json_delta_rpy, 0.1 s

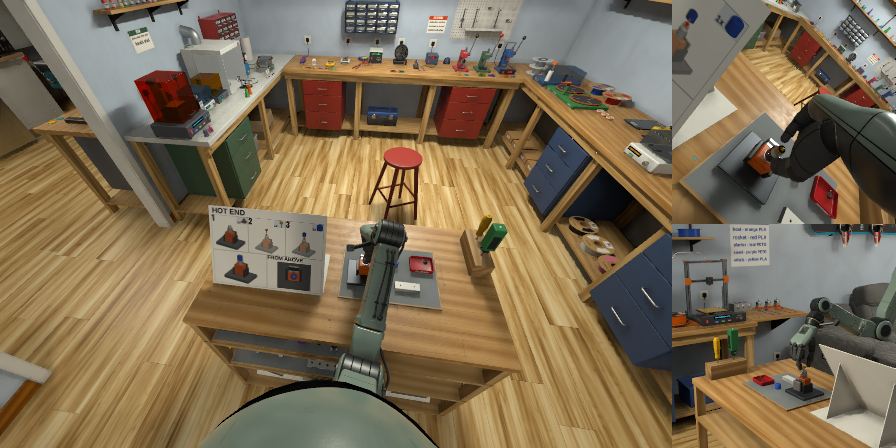R 657 -221 139, 0 -1 -100, 100 -10 0, 18, tips 19 30 149, 20 83 150, 8 52 89, -14 49 80. Base. Camera 110 -14 865, 69 -12 -71, -17 -98 0

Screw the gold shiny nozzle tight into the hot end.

{"arm": {"position": {"x": 0.4, "y": -0.4, "z": -0.5}, "rotation": {"roll": 0.0, "pitch": 0.0, "yaw": 8.2}, "grip": 0.15}}
